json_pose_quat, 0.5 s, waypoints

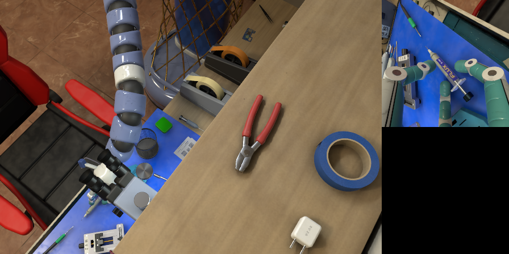R 949 306 775, 73 0 -68, -68 0 -73, 34, tips 0 -25 147, 22 12 146, -22 12 147. Camera 971 693 1926, -33 -23 -91, -58 81 1
{"arm": {"position": [0.949, 0.306, 0.775], "rotation": [0.282, -0.648, 0.649, -0.283], "gripper": 0.034, "thumb": [0.000, -0.025, 0.147], "index": [0.022, 0.012, 0.146], "middle": [-0.022, 0.012, 0.147]}}

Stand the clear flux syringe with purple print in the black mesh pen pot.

{"arm": {"position": [0.944, 0.306, 0.770], "rotation": [0.281, -0.648, 0.649, -0.282], "gripper": 0.022, "thumb": [0.000, -0.019, 0.147], "index": [0.015, 0.009, 0.146], "middle": [-0.015, 0.009, 0.146]}}
